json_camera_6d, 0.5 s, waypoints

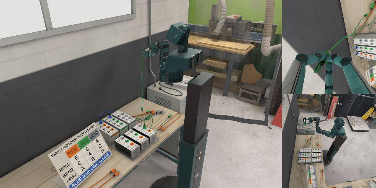R 50 -347 1920, -63 44 64, -11 76 -64, 9, tips 0 -18 150, -1 -1 149, -17 10 150. Base. Camera 1252, -2 -88 -48
{"arm": {"position": [0.050, -0.347, 1.920], "rotation": [0.772, 0.468, 0.429, -0.111, 0.764, -0.635], "gripper": 0.009, "thumb": [0.000, -0.018, 0.150], "index": [-0.001, -0.001, 0.149], "middle": [-0.017, 0.010, 0.150]}, "base": [0.000, 0.000, 0.000]}

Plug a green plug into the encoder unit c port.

{"arm": {"position": [0.050, -0.347, 1.920], "rotation": [0.777, 0.467, 0.423, -0.112, 0.763, -0.637], "gripper": 0.000, "thumb": [-0.001, 0.003, 0.138], "index": [-0.005, -0.004, 0.146], "middle": [0.005, -0.012, 0.131]}, "base": [0.015, 0.000, 0.000]}
